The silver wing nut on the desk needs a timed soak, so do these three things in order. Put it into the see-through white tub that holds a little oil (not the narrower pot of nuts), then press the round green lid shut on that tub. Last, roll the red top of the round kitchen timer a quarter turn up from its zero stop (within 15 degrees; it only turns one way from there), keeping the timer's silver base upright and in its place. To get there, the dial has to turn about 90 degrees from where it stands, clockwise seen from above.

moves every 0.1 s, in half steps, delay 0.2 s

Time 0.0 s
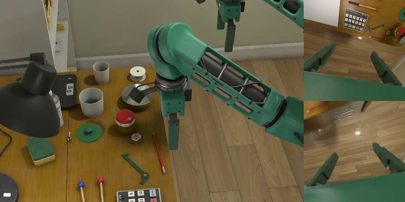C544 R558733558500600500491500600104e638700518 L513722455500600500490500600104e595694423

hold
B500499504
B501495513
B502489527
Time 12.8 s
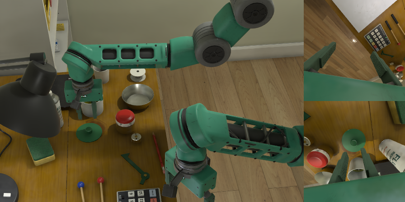C544 R451793533500600500400500494036e545721537 L523744417500600500435500576104e608716438

hold
hold
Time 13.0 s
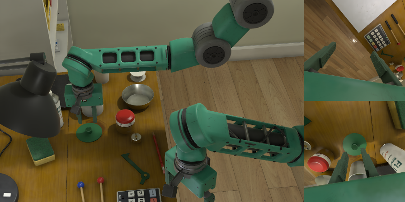C544 R451794531500600500400500494036e545721537 L523744418500600500435500576104e608716438

hold
hold
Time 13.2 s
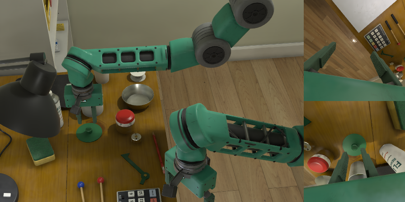C544 R451794531500600500400500494036e545721537 L523744418500600500435500576104e608716438

hold
hold
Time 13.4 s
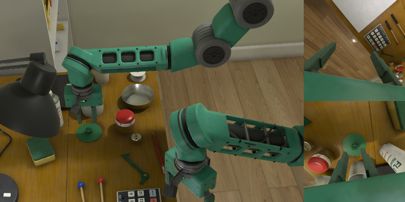C544 R451794531500600500400500494036e545721537 L523744418500600500435500576104e608716438

hold
hold
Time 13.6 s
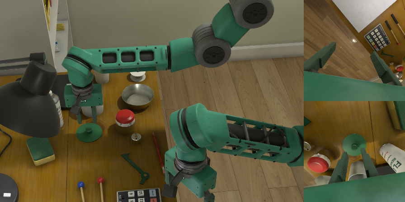C544 R451794531500600500400500494036e545721537 L523744418500600500435500576104e608716438

hold
hold
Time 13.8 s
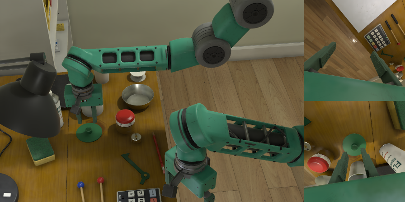C544 R451794531500600500400500494036e545721537 L523744418500600500435500576104e608716438

hold
hold
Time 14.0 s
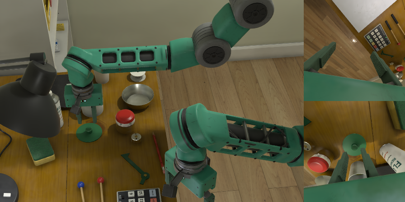C544 R451794531500600500400500494036e545721537 L523744418500600500435500576104e608716438

hold
R500518500
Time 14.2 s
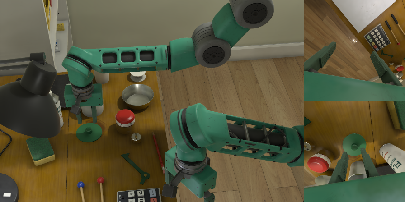C544 R451794531500600500400500494036e545721537 L523744418500600500435500576104e608716438

R500538500
R502546499
